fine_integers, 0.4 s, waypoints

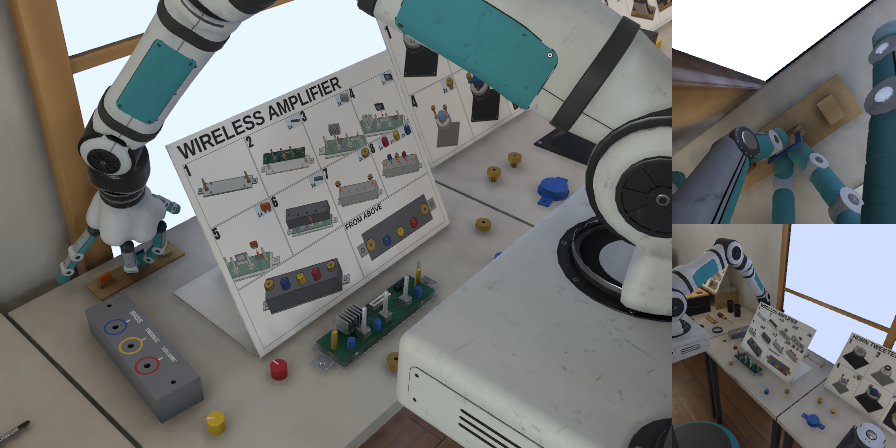R 726 127 832, 29 -13 -95, -96 0 -29, 4, tips 0 -9 147, 100 -32 140, 6 8 147, -7 8 147, -98 -32 140. Base. Camera -80 549 1505, 55 -60 -58, -73 -68 0
72612,12682,83166,-20989,21342,-4483,389,0,-930,14718,9992,-3218,13995,623,799,14719,-657,806,14686,-9813,-3190,14050,0,0,0

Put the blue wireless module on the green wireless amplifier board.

72731,12671,84158,-20984,21341,-4491,0,0,-341,14414,10228,-3329,13894,189,274,14381,-204,316,14343,-9423,-3058,14298,-4,2,-1
